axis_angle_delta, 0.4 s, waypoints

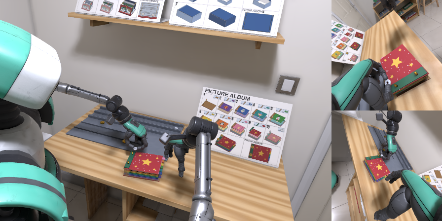R 482 19 168, -1 -2 -100, 6 100 -2, 86, tips 16 -4 124, 24 97 126, 6 97 125, -10 41 66, -21 39 60. L 436 270 63, -4 -2 -100, -83 56 2, 5, tips 18 -32 107, 19 -59 108, 6 -45 63, -10 -43 56, -22 -42 51. Base. Camera 147 -502 679, 42 78 -45, 89 -44 8

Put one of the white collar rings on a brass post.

right position: -0.1 0.0 0.1; gripper: 8.5; thumb: 0.0 0.0 0.0; index: 0.0 0.0 0.0; middle: 0.0 0.0 0.0; ring: 0.0 0.0 -0.1; little: 0.1 0.0 0.0
left position: -0.4 -0.1 -0.1; rotation: 0.37 -0.27 -0.89 0.7; gripper: 0.0; thumb: 0.0 -0.9 -0.4; index: 0.2 1.0 -0.6; middle: 0.0 0.1 0.1; ring: 0.0 0.0 0.0; little: 0.0 0.0 0.0
base: 0.0 0.0 0.0
